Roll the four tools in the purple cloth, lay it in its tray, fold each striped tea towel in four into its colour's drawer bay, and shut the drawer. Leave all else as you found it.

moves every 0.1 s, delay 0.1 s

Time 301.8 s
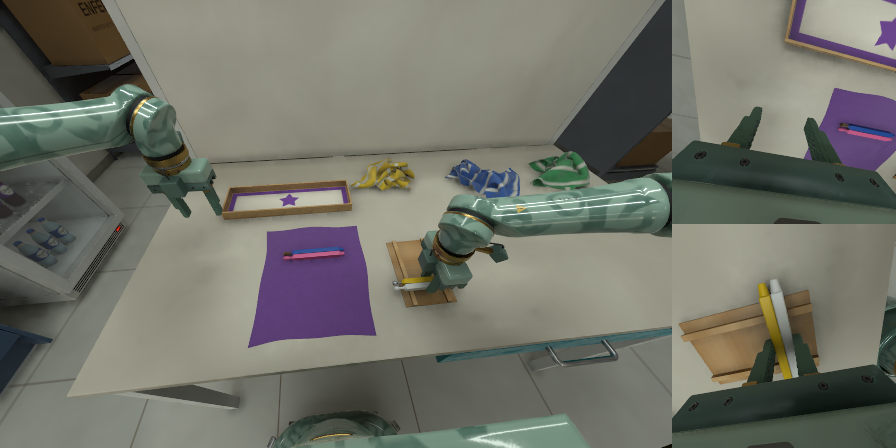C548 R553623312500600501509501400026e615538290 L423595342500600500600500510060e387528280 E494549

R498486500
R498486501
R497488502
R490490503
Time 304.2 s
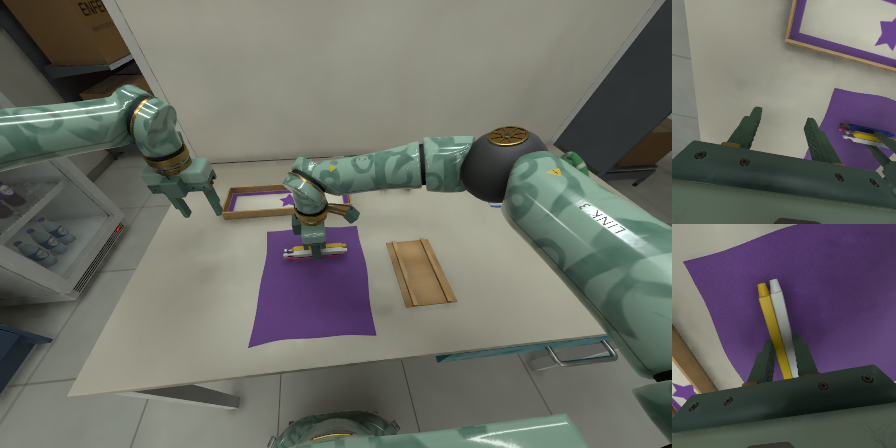C548 R486621333500600500510500400026e551543312 L423595342500600500600500510060e387528280 E494549

hold
R500500500
hold
hold
hold
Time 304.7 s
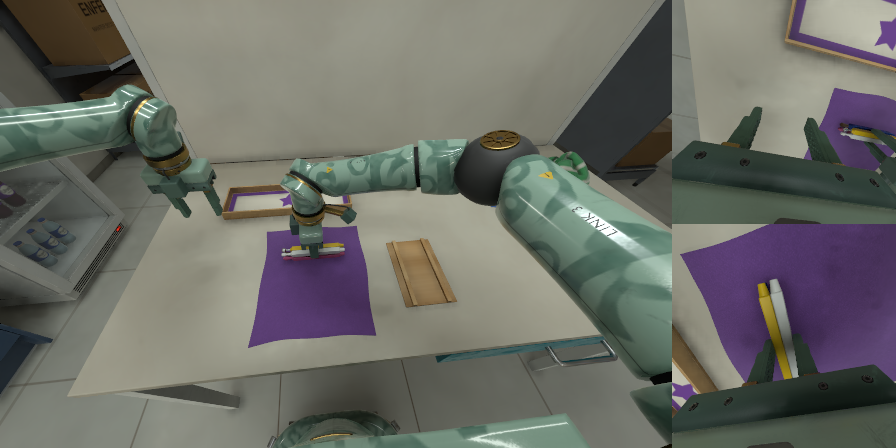C548 R485622334500600501510501400026e550544312 L423596342500600500600500510060e387528280 E494549

hold
R501500500
R500501500
R500502499
R500503498
R500503499
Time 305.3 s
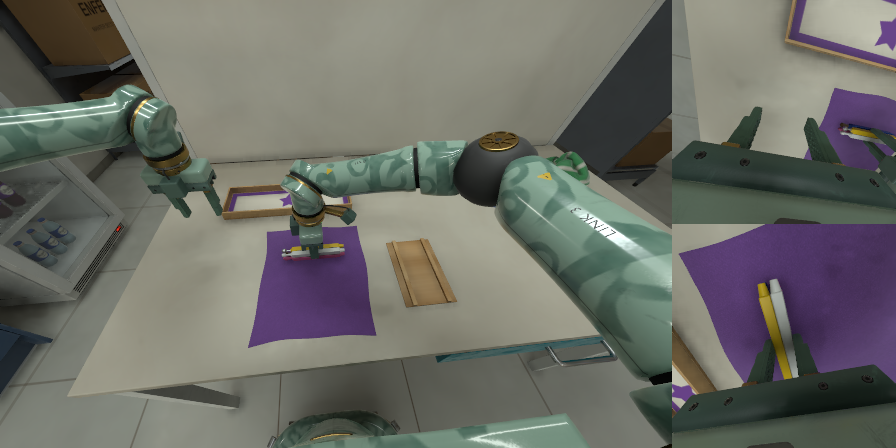C548 R485623334500600501510501401026e550544312 L423596342500600500600500510060e387528280 E494549

R500503499
R500502499
R500499500
hold
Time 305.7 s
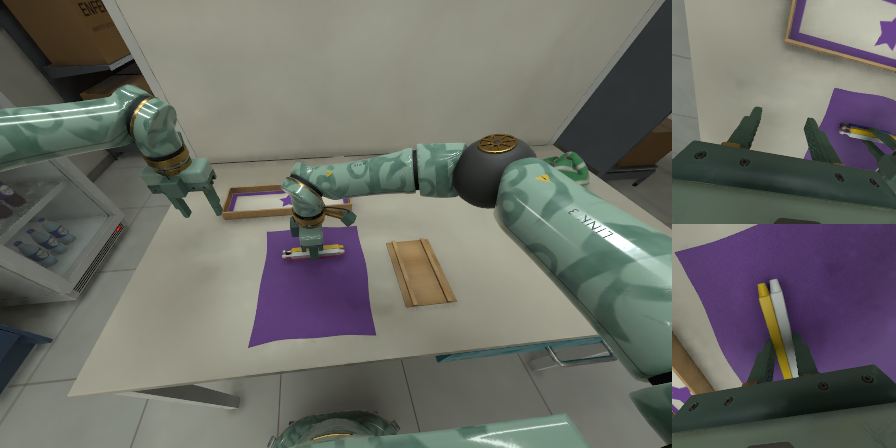C548 R485624334500600501510501400026e550545312 L423595342500600500600500510060e387528280 E494549

hold
R501499499
hold
hold
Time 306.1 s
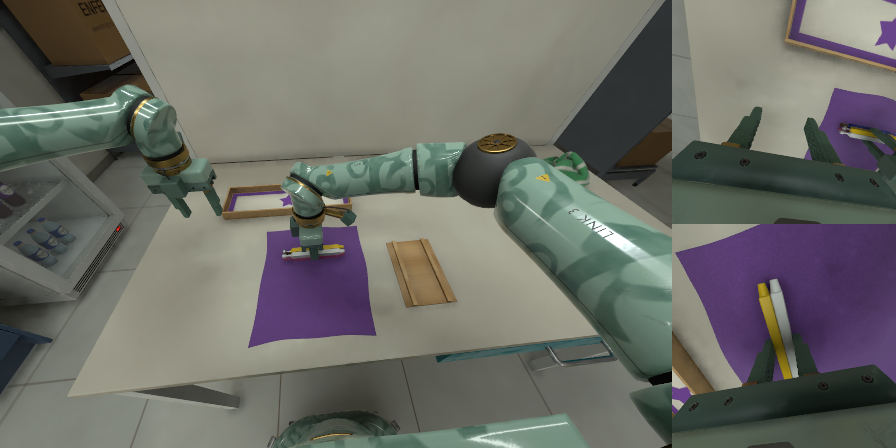C548 R485623334500600501510501401026e550545312 L423595342500600500600500510060e387528280 E494549

hold
R500500499500500500515
R500499499500500500505
hold
R500499500
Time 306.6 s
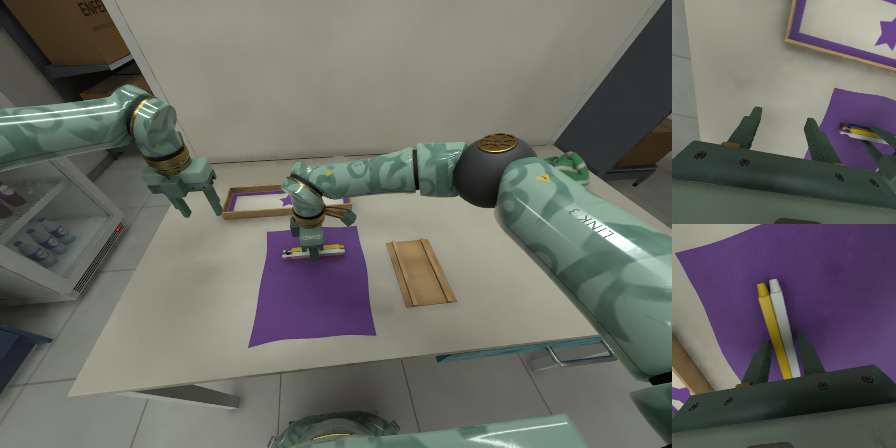C548 R485623334500600501510501401031e550545312 L423595342500600500600500510060e387528280 E494549

R500500500500500500509
hold
R500499499
hold
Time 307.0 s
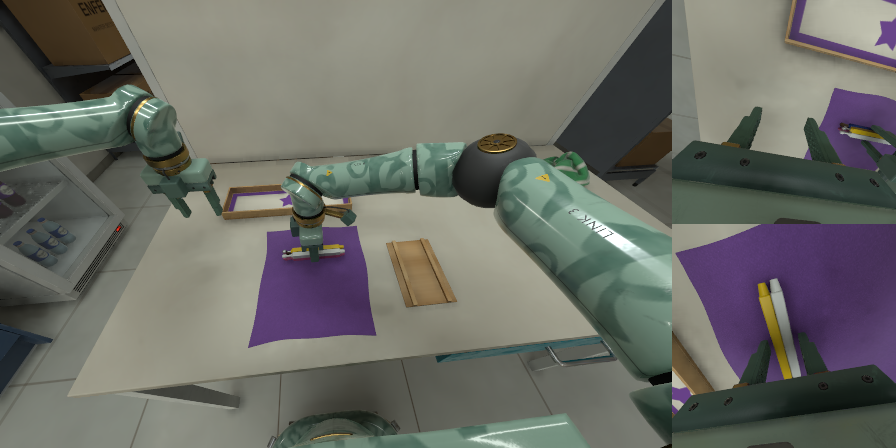C548 R485624334500600501510501400040e550545312 L423596342500600500600500510060e387528280 E494549

R500497500
R501493500
R501488501
R501482501500500500505
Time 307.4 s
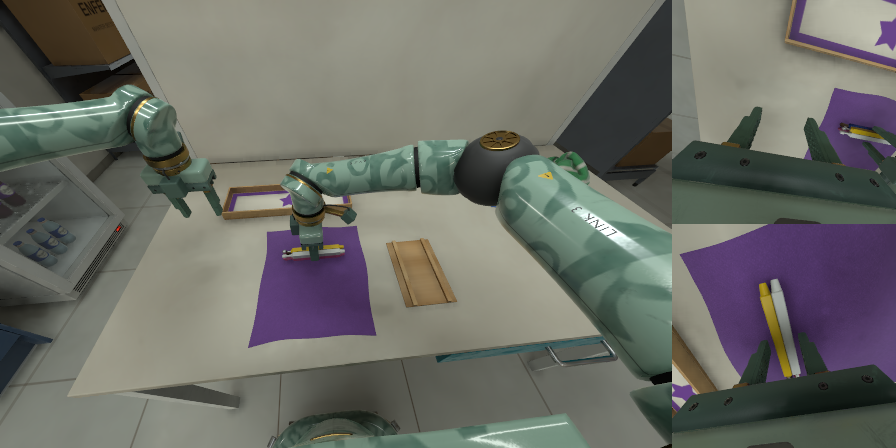C548 R486622334500600501510501400040e551544312 L423596342500600500600500510060e387528280 E494549

R501479501
R501482500
R501486500500500500497
R500492499
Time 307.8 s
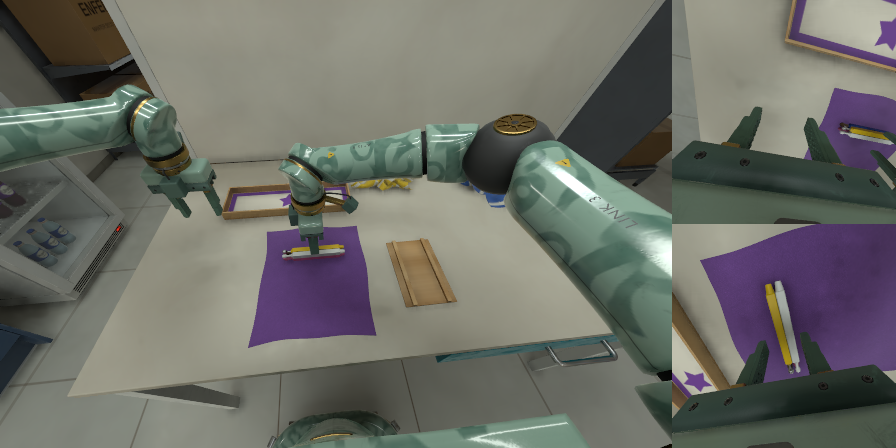C548 R486614334500600501510501401045e552539313 L423595342500600500600500510060e387528280 E494549

hold
hold
hold
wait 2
R502500502500497500500 L502501500
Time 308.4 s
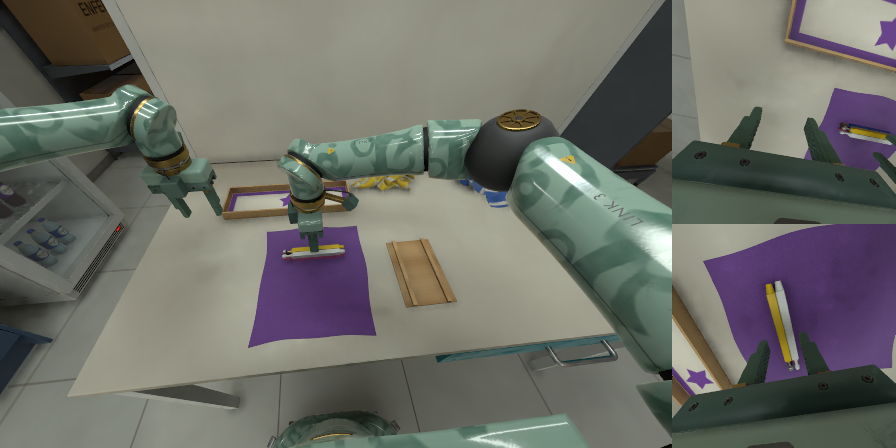C548 R486613334500600501510501401042e552538313 L423595342500600500600500510060e387528280 E494549

R505500504500493500500 L504503501500500500503
R507500505500490500500 L506504502
R507499506500489500500 L507505502500500500494
R508499507500487500500 L508506501
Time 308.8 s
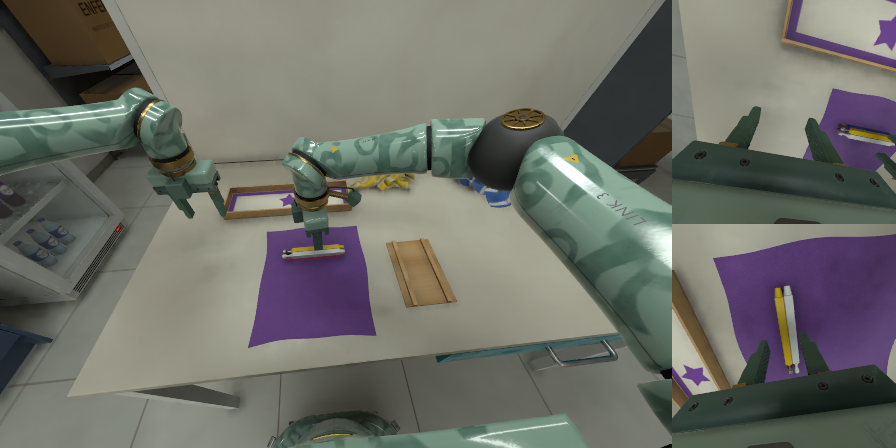C548 R488613336500600501521501402042e553538313 L424597343500600500600500510063e388529281 E494549

R509500509500485500503 L509507501
R510500510500483500500 L510508502
R511499510500483500500 L510508503500500500496
R511499509500482500495 L510509503
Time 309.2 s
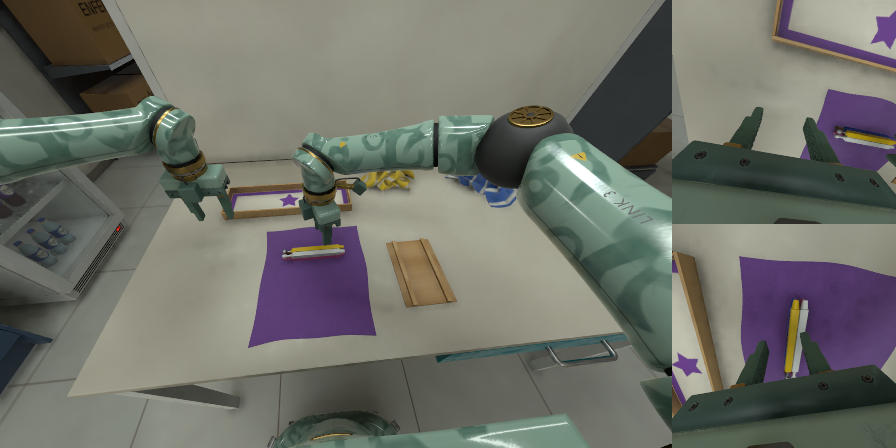C548 R492613340500600500542500409045e555537313 L428600344500600500600500510053e390530283 E494549

R511500509500481500500 L512510503
R512501510500481500500 L513511503
R512500510500481500500 L514511503501500500496
R511499510500482500500 L514511503
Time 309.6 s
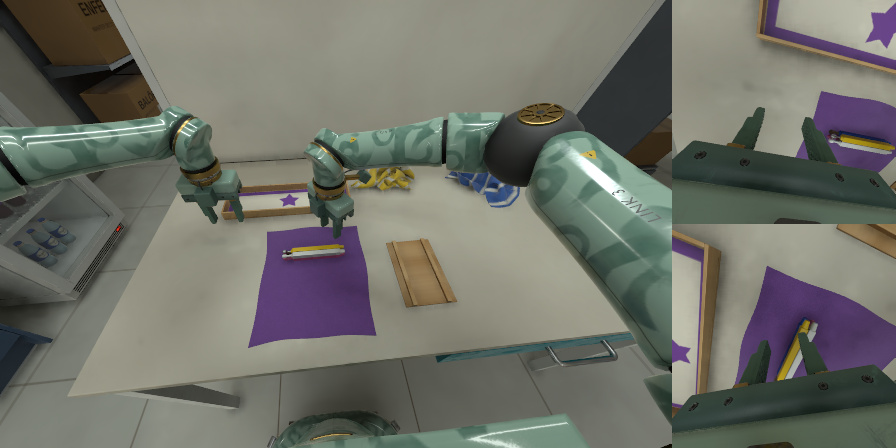C548 R497613344500600500566500425040e558536313 L433605345500600500600500510049e394533286 E494549

R510499509500482500500 L515510504
R509500509500482500500 L514510503
R509500508500483500503 L514511503500500500496
R508500507500485500500 L513511503
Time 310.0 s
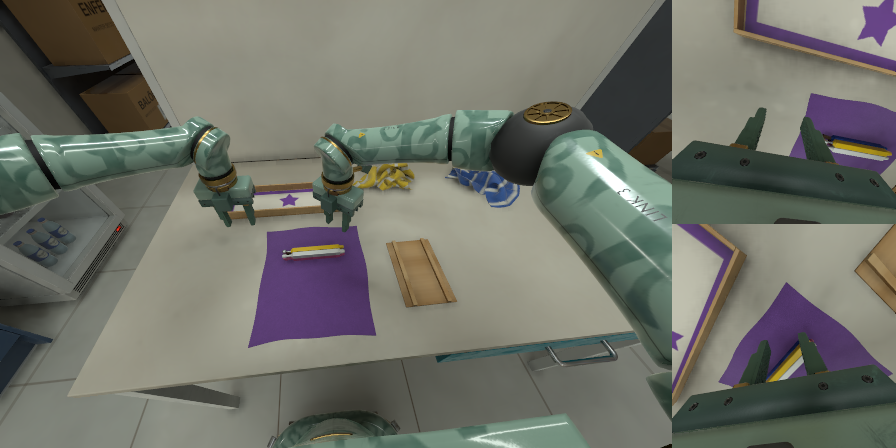C548 R501613349499600500583500445040e559536313 L439610347500600500600500510045e398536289 E494549

R507500506500486500495 L513511503
R506501505500487500500 L513510503
R505502505500487500500 L513510503500500500496
R505504505500487500500 L513510503
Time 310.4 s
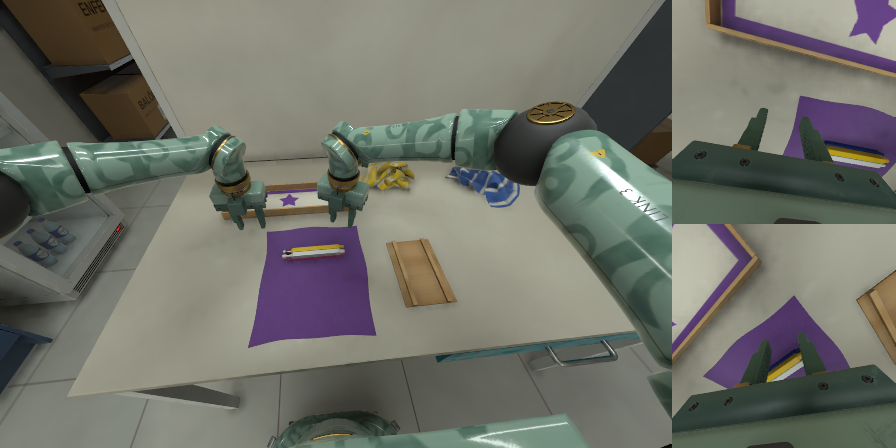C548 R504614351499600500593500463038e561536313 L445615349500600500600500510041e403539292 E494549

R506506505500487500500 L513510503
R506508504500487500500 L512510503
R506509504500487500503 L511509503500500500497
R506510505501487500500 L510508503
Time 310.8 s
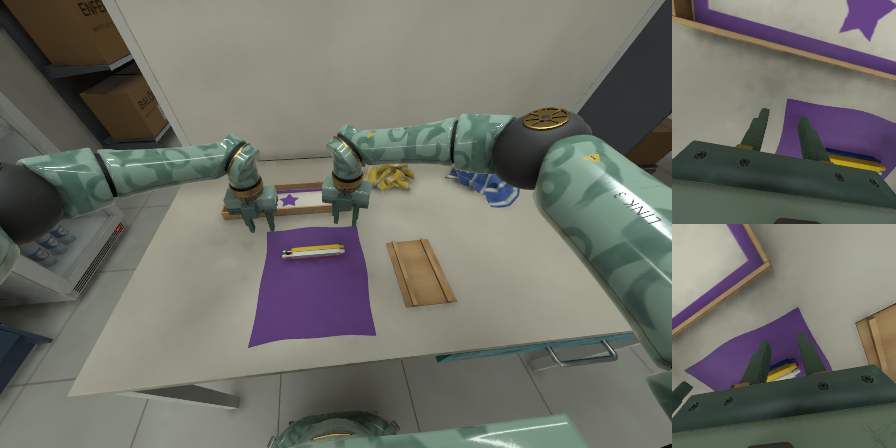C548 R506617354499600499598501482038e561537313 L450619350500600500600500510038e408542295 E494549

R505510504501488500497 L509507503
R504509504500489500500 L508507502
R503509503500490500500 L507505502
R503508503500492500500 L506504502
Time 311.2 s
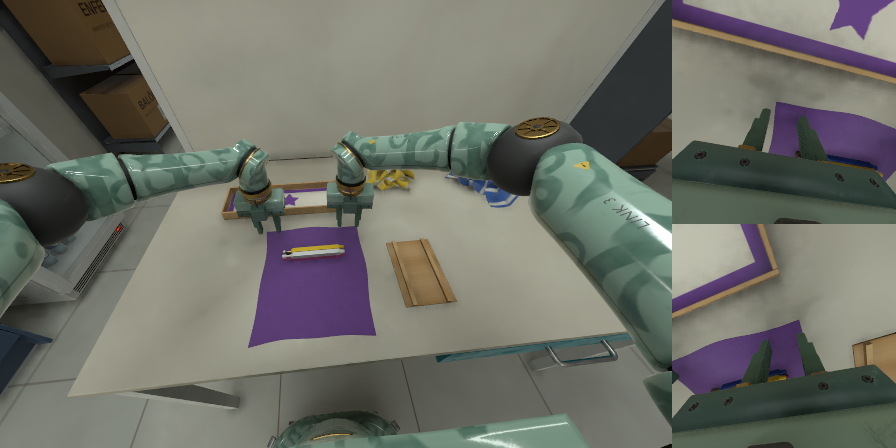C548 R508622356499600499600501501036e560541313 L454623352500600499600500510038e413545296 E494549

R503507503500493500500 L505503501501500499503
R502505502500495500500 L504502501
R501503500500497500500 L502501500500500500495
L502500500
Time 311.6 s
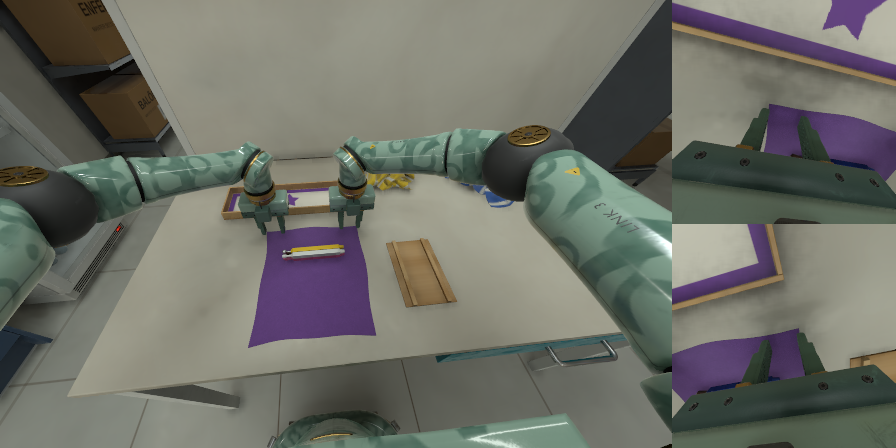C548 R509624357499600499600501509036e560542313 L456624352501600500600499510041e414546297 E494549

hold
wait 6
L500499499
hold
L500499499
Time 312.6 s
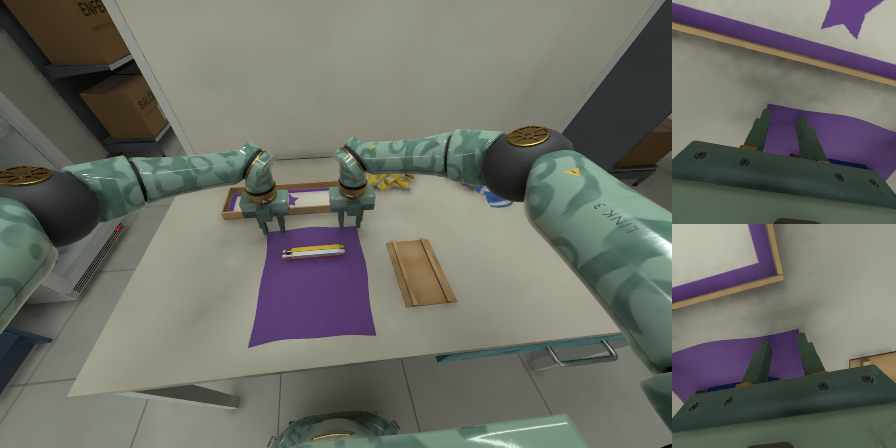C548 R509624357499600499600501509036e560543313 L456624352500600500600500510036e415546297 E494549

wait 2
R499501500 L499501500
R499503499501500500500 L499503500
R499505499 L499505500
R500505499 L499506500
